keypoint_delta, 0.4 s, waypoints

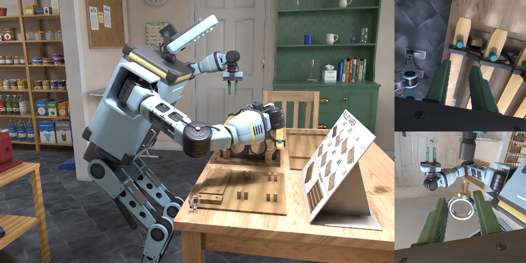R 218 262 1457, -29 3 96, -90 34 -28, 34. L 205 265 2068, 0 100 0, 98 0 -22, 26. Base. Camera 1250, 0 23 97, 100 2 0

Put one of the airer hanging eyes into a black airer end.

R498512511468511490529487509 L500500500 B500500500
